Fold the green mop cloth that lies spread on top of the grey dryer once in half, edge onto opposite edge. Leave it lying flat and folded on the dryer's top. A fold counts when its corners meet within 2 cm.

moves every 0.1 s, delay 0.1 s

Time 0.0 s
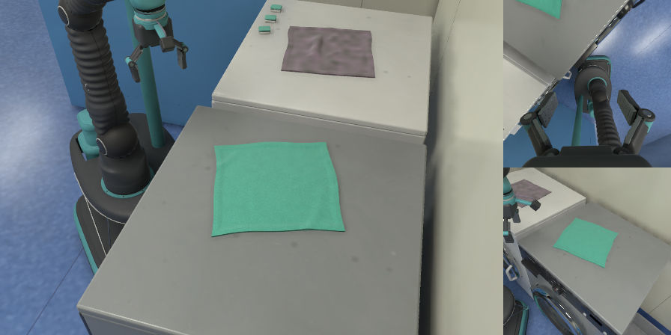C544 R450651484500600500413500451096e393642544

hold
R506502493499498499500
R515505483498496498494
R524508471498493498500
R531510464497491497491
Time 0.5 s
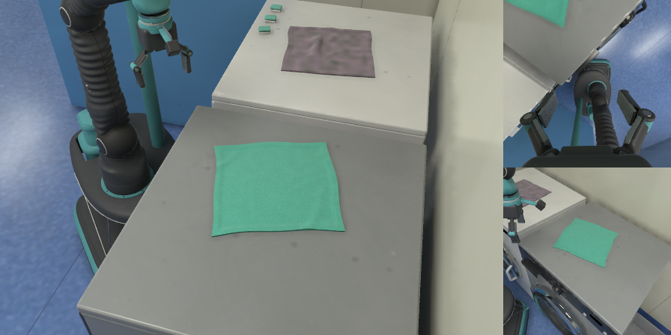C544 R454652479502600498415501448096e395642542

R535512459496490496500
R535513459495490495500
R535513458495490495494
R535513458495490495493
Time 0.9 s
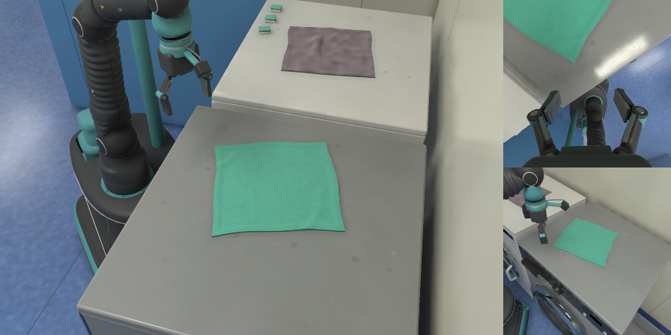C544 R469657462507600494423502436085e405643531

R536514458495490495500
R535515459495490495497
R535517460495490495500
R534518460495490495497
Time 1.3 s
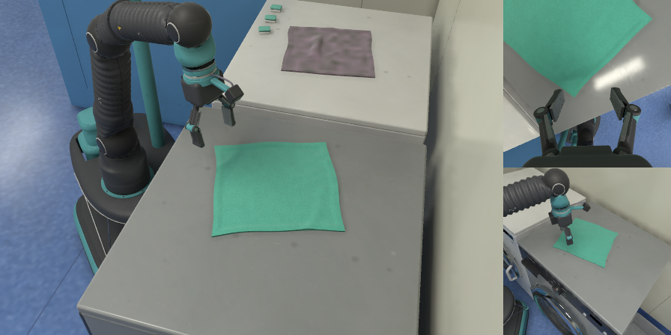C544 R483663445515598490434502425077e416646518

R534518460495490496500
R534518460495490496500
R531517465496491496500
R524513472497493496500
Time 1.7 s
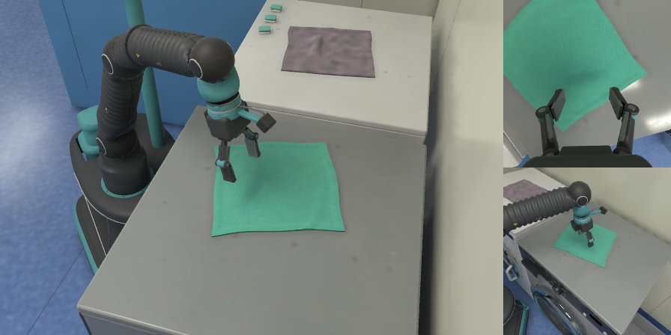C544 R498671428522597487446501416074e426653505

R515508483497496497500
R506503493498498498497
hold
R499500500500500500500
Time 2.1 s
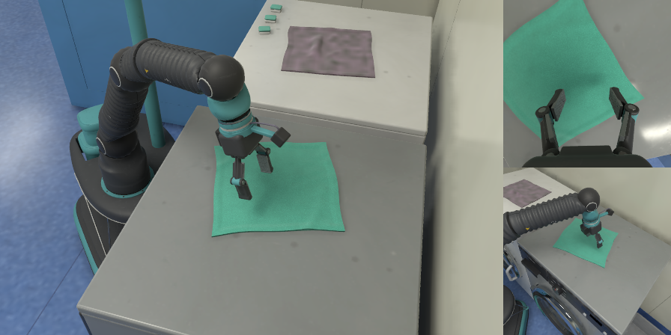C544 R503674422526595485450500413074e431658498

R500500500
hold
hold
R500501500
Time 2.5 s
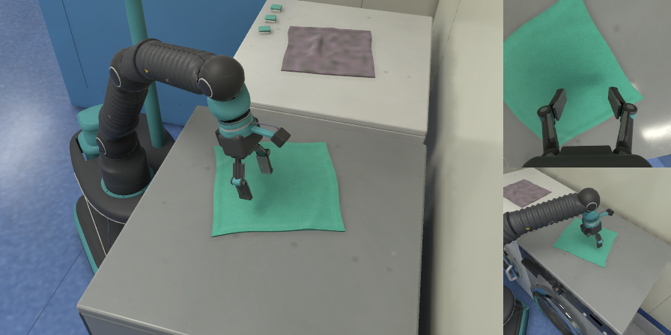C544 R503674422526596485450500413071e431658498

R499510500
R499519499
R499522499
R499520499
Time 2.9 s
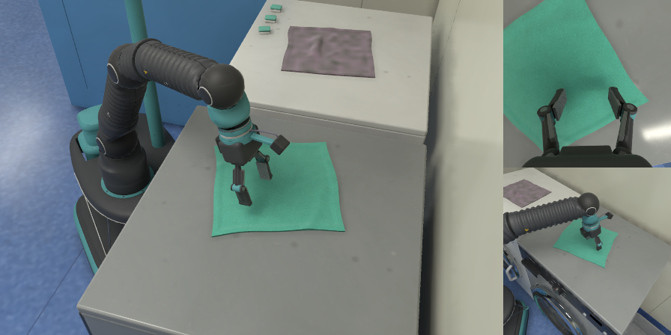C544 R503680422526596485450500413071e430656500

R499515500
R499510500
R500505501
R500503500
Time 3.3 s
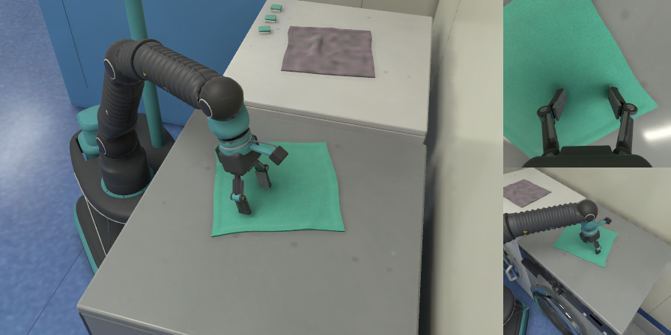C544 R503685422526595485450500413071e428655502

hold
hold
R490503496500503500500
R478503491500507500500
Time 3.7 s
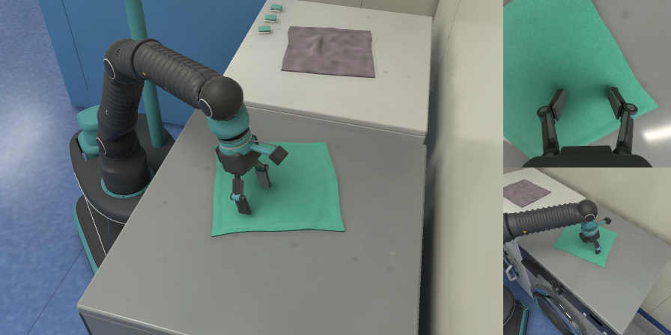C544 R503685422526595485450500413071e428655502

R467503486501509500500
R462503484501511501500
R459503483500511501500
R459502483500510500500
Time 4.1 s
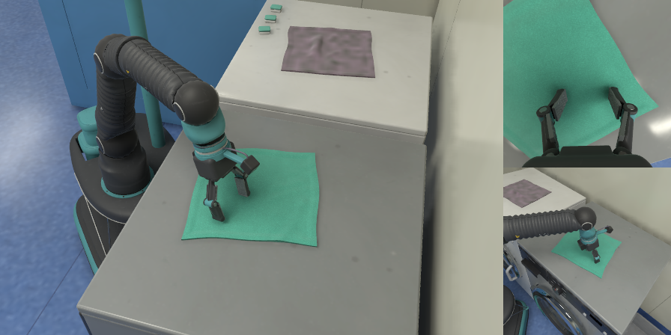C544 R489685416523596482439500421071e422652504

R458502482500510500500
R459503482500510501500
R459502482500509501500
R459502481500507501500
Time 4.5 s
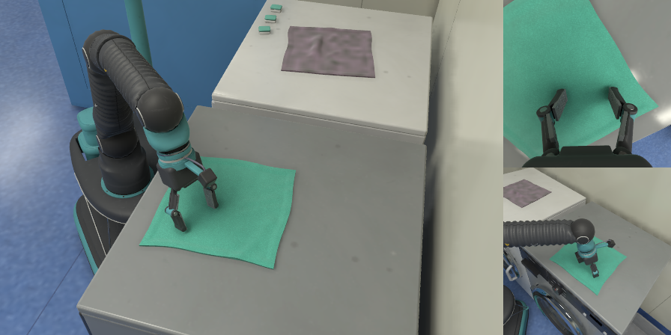C544 R472685409521595479428500430071e416650505

R460503480500506501500
R462503481500505500500
R467502483500504500500
R474501487500503500500
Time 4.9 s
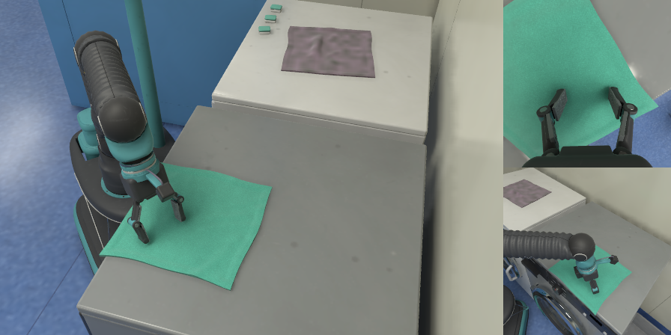C544 R456685402520595477423500436071e411650503

R486491492501503499500
R495481499503504496497
R497480511505507492500
R494485523506510488494
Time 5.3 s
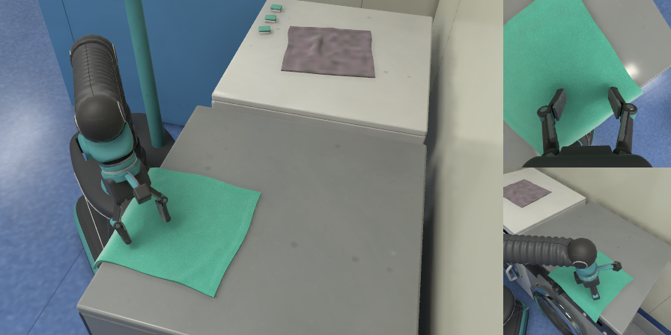C544 R451680400522595479420506441071e409651500

R492491534507511486500
R490495541507511486490
R489498544507511487500
R488499546507511487496
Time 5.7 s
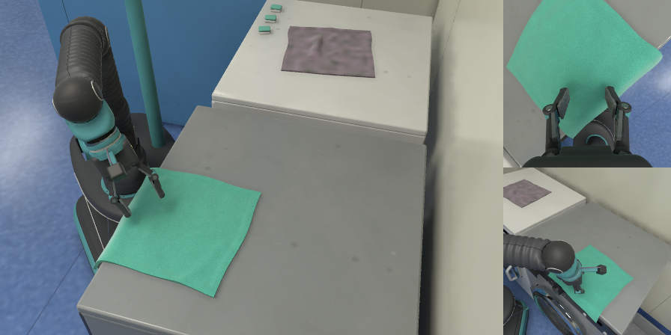C544 R447677415538591483415527456061e403646513

R489500545508511487500
R489500544508511486496
R489502540508511486500
R490502537507510487497
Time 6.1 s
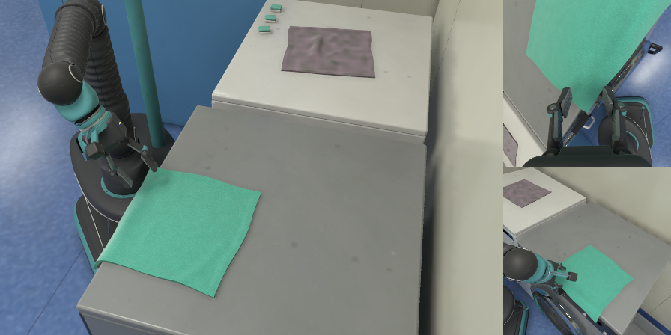C544 R442677433553584485416548474053e397642534

R492504531507510487500
R493505525508511487500
R493507517508511487500
R495508511507510487497
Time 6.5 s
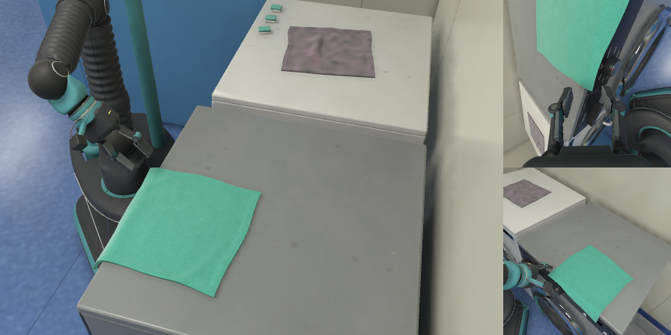C544 R439679446566574483425566493050e396643550

R496511505507510487500
R497511502507510487500
R498510500506509489500
R499507501505507492500
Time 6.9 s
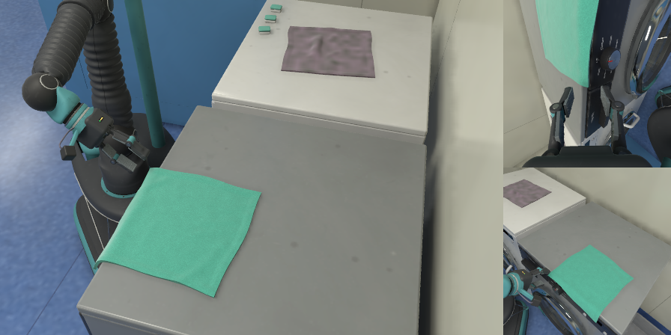C544 R437683448576562480439579510047e397644556

hold
R499501500501501499500
hold
hold
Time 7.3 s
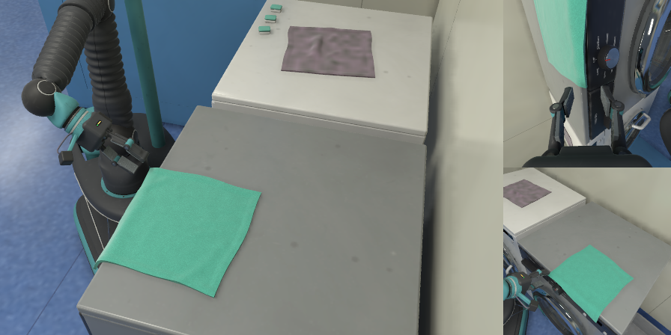C544 R437685448578558478444581516047e397644557

hold
R506505496
R512509492
R516508492
R517504494500500500497
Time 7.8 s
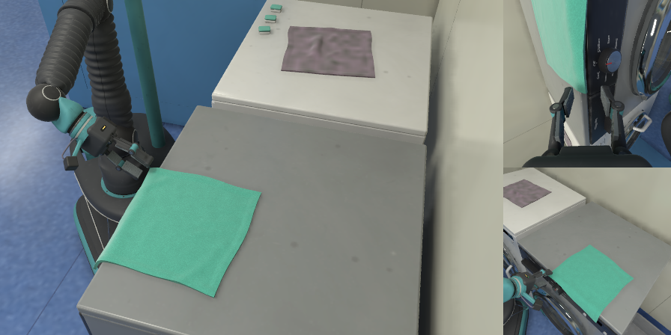C544 R440687446578558478444581516047e397643555

R516501494
R514498495500500500491
R508492498
R502489500499500499488
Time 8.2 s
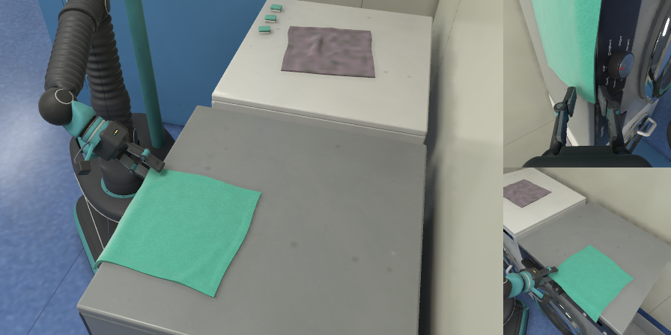C544 R447687444578559478443581516038e396643552

R498491501
R496495501500500500484
R494501502
R493504502
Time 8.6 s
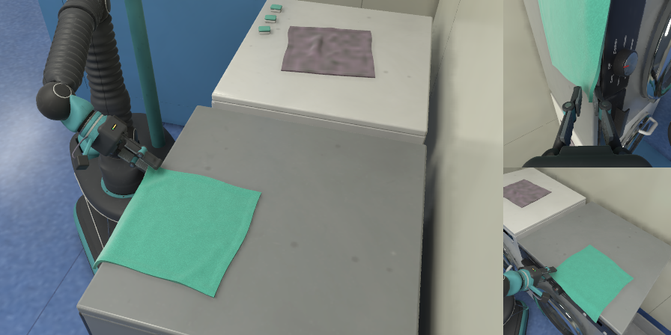C544 R446684444578558478444581516014e396643553

R495504501
hold
hold
R500500500500500500486
hold
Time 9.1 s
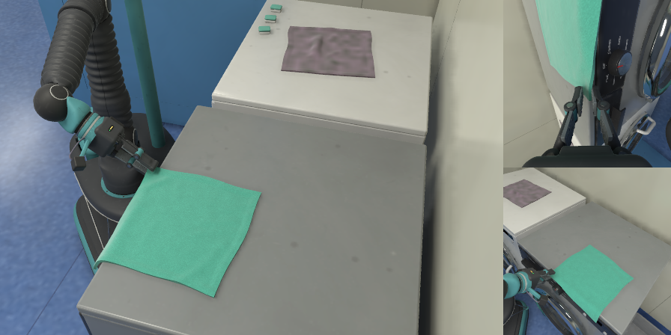C544 R444685444578558478444581516014e396643553

hold
hold
hold
hold
R500498500500501500500
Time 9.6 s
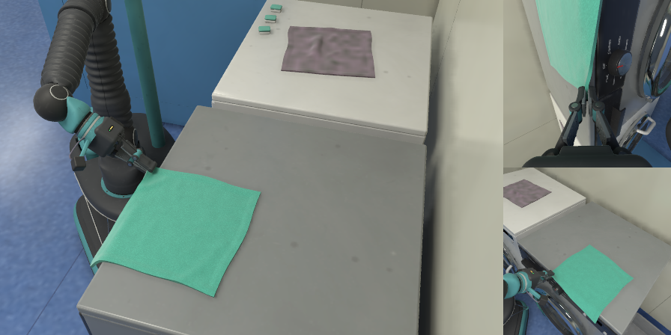C544 R444685444578558478444581516002e396643553

R502491500501504503500
R505481500502507506500
R509473500503509508500
R512469499504511509500
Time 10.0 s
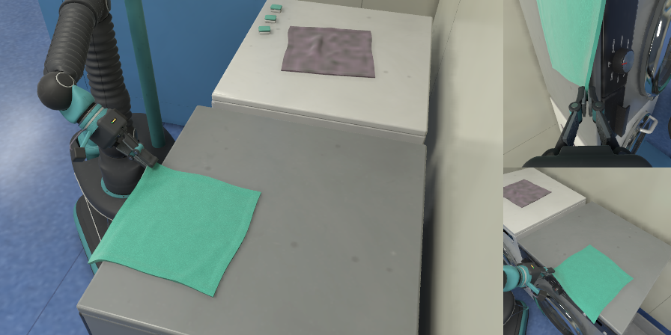C544 R445680444573563474441578521002e395643555

R516468497504512509500
R520470496504511508500
R525474495504509507500
R527477493504507508500
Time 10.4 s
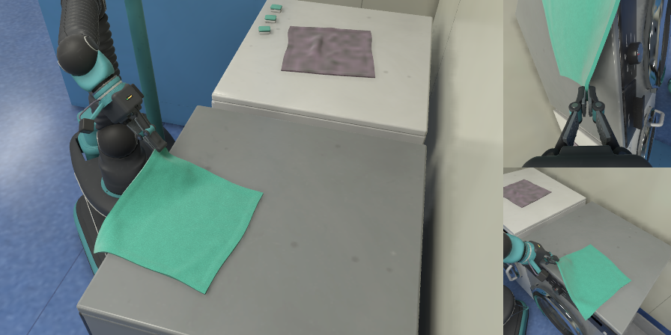C544 R453667443559574467436568536002e393643554

R530483491505505509500
R532488490506503510500
R534493489507501510500
R534496488507499511500
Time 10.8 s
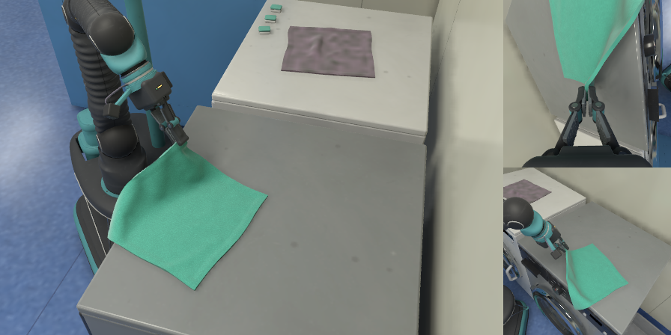C544 R466660439546584470429555545002e396642541

R534502487507496512500
R533507487507494512500
R531513487507492513500
R530517487507491513500
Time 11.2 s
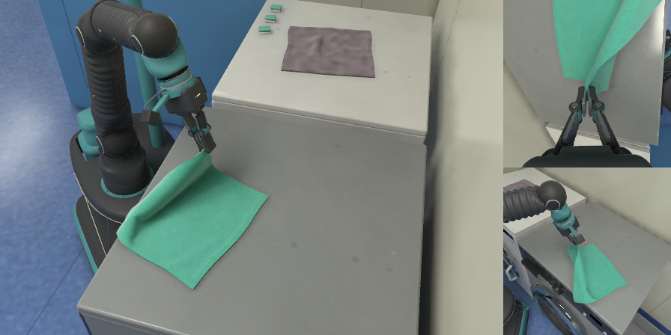C544 R480661434532593481419537545002e409645520

R530519487507490513500
R528518487506490513500
R523516489505491511500
R518512492504494508500
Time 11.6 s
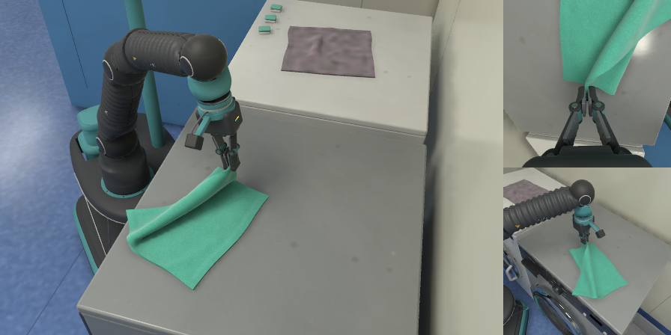C544 R492668429515599493408516535002e427655501

R509506496503497504500
hold
R499500500500499500500
R500500500
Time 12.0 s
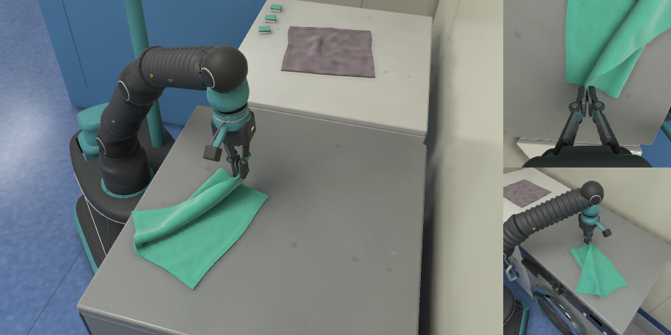C544 R495671427510599497406510532002e437663492

hold
hold
hold
R508506498500498501500
R516513496501495502500
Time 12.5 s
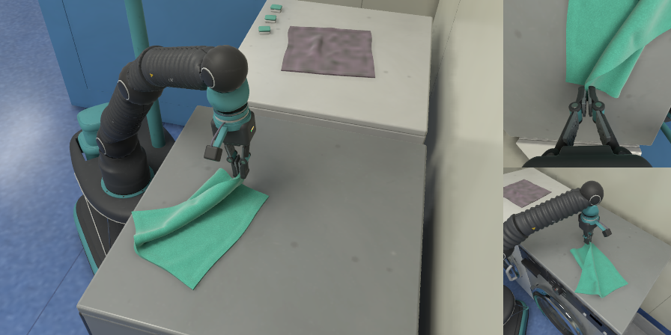C544 R496671427510599497405510531002e436663493

R519518494501494502500
R517516494500494502500
R514515496500494502500
R510514497501495502528
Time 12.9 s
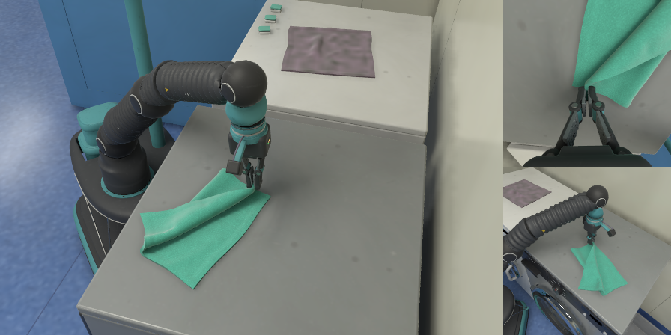C544 R503678425507600498403507523002e443669488

R504507499
R502503499500499500500
R500500500
hold
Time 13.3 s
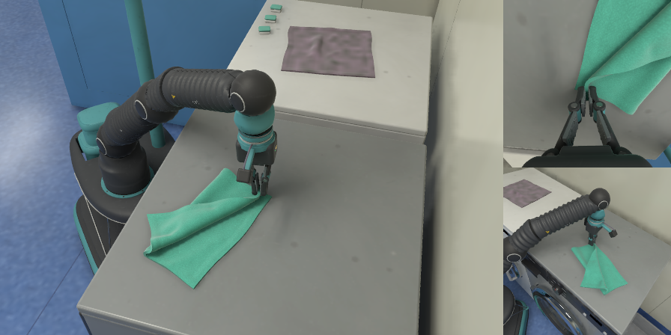C544 R505681425506600499402506519009e446672486

hold
R500498500500500499507
R501490500499500495500
R499483498498501492506
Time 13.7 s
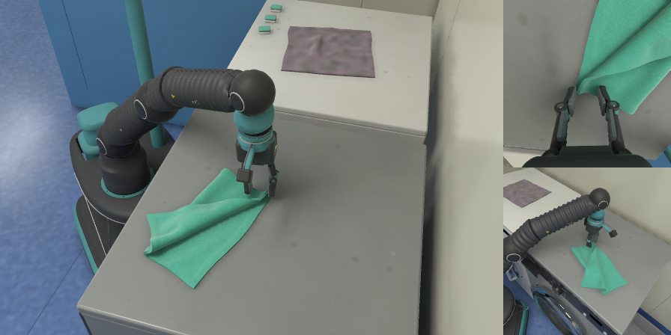C544 R505680425507600499402507519037e445672486

R488483493497505496500
R476489487496510502503
R467496483495513507500
R462500482495514509503
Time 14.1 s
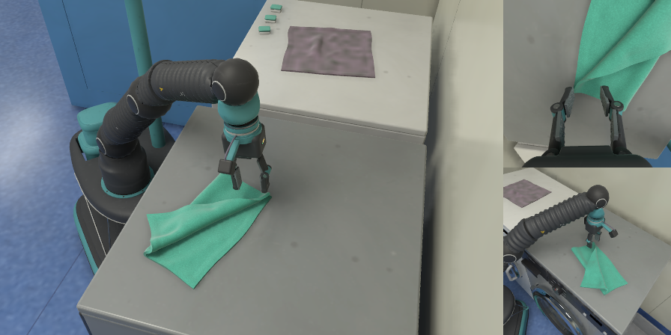C544 R499674421509599493405511528045e442669487

R461502482495515511500
R462502483496515511500
R467501485497512510500
R475501488497509508500
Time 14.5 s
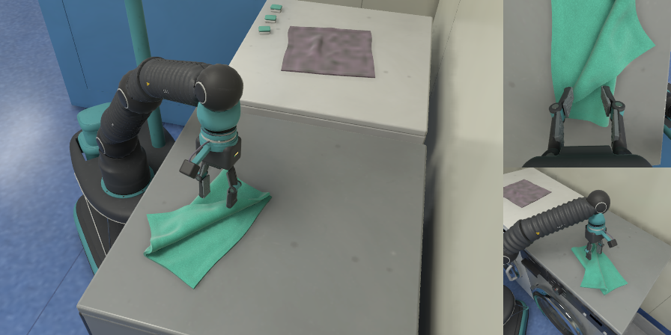C544 R483675413493599487412500547048e437666488

R487501494498505505500
R495500498499502502503
hold
hold
